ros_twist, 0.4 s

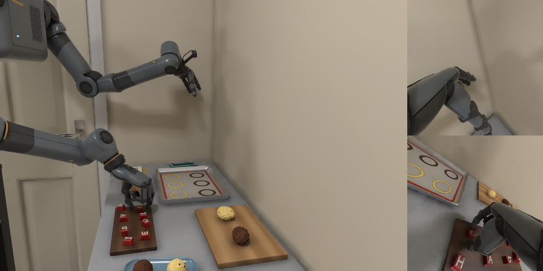R 448 -136 34, 1 0 -100, 98 -20 1, 18, tips 17 22 123, 26 70 125, 6 44 75, -13 40 67. L 658 322 353, 41 7 -91, -17 -97 -15, 96, tips 17 13 122, 29 -106 123, 6 -107 125, -18 -107 121. Camera 548 -963 418, 11 97 -20, 99 -11 1

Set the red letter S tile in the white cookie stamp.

right_twist: {linear: {x: 0.001, y: 0.000, z: -0.003}, angular: {x: 0.00, y: 0.00, z: 0.00}}
right_gripper: {position: 0.019}
right_thumb: {thumb_x: 0.000, thumb_y: 0.000, thumb_z: 0.000}
right_index: {index_x: 0.000, index_y: 0.000, index_z: 0.000}
right_middle: {middle_x: 0.000, middle_y: 0.000, middle_z: 0.000}
right_ring: {ring_x: 0.000, ring_y: 0.000, ring_z: 0.000}
left_twist: {linear: {x: 0.000, y: 0.000, z: 0.000}, angular: {x: 0.00, y: 0.00, z: 0.00}}
left_gripper: {position: 0.096}
left_thumb: {thumb_x: 0.000, thumb_y: 0.000, thumb_z: 0.000}
left_index: {index_x: 0.000, index_y: 0.000, index_z: 0.000}
left_middle: {middle_x: 0.000, middle_y: 0.000, middle_z: 0.000}
left_ring: {ring_x: 0.000, ring_y: 0.000, ring_z: 0.000}
